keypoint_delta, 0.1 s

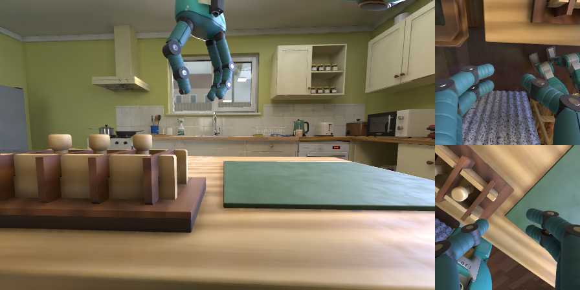R -26 -75 290, 0 100 1, 73 0 68, 47, tips 0 -33 146, 12 31 147, -12 31 147. L -388 -81 119, 0 100 0, 100 0 -6, 34, tips 0 26 145, 12 -25 147, -12 -25 147. Base. Head -21 4. Camera 109, 0 8 100, 100 0 0

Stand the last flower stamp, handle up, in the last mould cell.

R522495505499500495505500501t500500500i500500500m500500500 L500500500503500499494500500t500500500i500500500m500499500 B500500500
